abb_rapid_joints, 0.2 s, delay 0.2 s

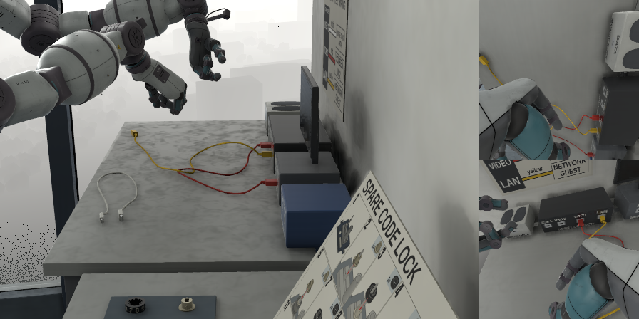R joints 52 11 -61 91 32 -69 97, 659 239 131, -13 67 -73, 90 -22 -37, 11, tips 21 36 153, 23 81 155, 8 54 93. L joints 48 35 -16 65 81 -93 127, 800 338 214, 41 -90 -18, 31 -5 95, 13, tips 21 -35 153, 23 -81 155, 8 -55 93. Torso joints 566. Base. Camera 809 -1551 556, 2 95 -31, 100 -3 -1
T_ROB_R: MoveAbsJ [51.7,11.0,-61.2,90.7,31.7,-68.9,96.5], vmax, fine, tool0;
T_ROB_R: g_MoveTo 11.3;
T_ROB_R: Set_thumb [20.8,35.8,152.8];
T_ROB_R: Set_index [23.2,81.0,154.9];
T_ROB_R: Set_middle [8.3,54.0,92.8];
T_ROB_L: MoveAbsJ [48.4,35.4,-15.5,65.4,81.5,-92.8,126.5], vmax, fine, tool0;
T_ROB_L: g_MoveTo 12.7;
T_ROB_L: Set_thumb [21.4,-34.9,153.4];
T_ROB_L: Set_index [23.0,-81.1,154.7];
T_ROB_L: Set_middle [8.1,-54.8,93.1];
Set_torso [566.4];
Set_base [0.0,0.0,0.0];

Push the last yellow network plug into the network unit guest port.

T_ROB_R: MoveAbsJ [50.3,11.9,-65.2,92.2,29.4,-56.8,86.2], vmax, fine, tool0;
T_ROB_R: g_MoveTo 11.8;
T_ROB_R: Set_thumb [20.9,35.6,152.9];
T_ROB_R: Set_index [23.1,81.1,155.0];
T_ROB_R: Set_middle [8.1,54.1,92.8];
T_ROB_L: g_MoveTo 12.6;
T_ROB_L: Set_thumb [21.2,-34.2,153.6];
T_ROB_L: Set_index [23.3,-81.6,154.8];
T_ROB_L: Set_middle [8.0,-54.8,92.9];
